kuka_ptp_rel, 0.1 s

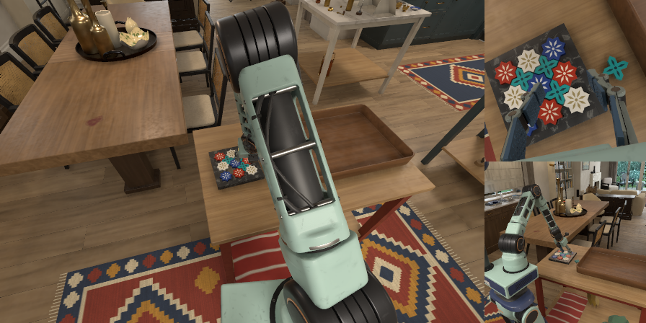R joints -20 45 -16 115 140 9 52, 594 54 80, 47 0 -88, 2 -100 1, 74. Torso joints 430. Base. Camera -3 129 762, 64 -5 -76, -8 -100 0

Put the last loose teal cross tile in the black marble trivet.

PTP_REL {A1 -0.60, A2 0.22, A3 -0.98, A4 -0.44, A5 2.08, A6 -1.40, A7 1.78}
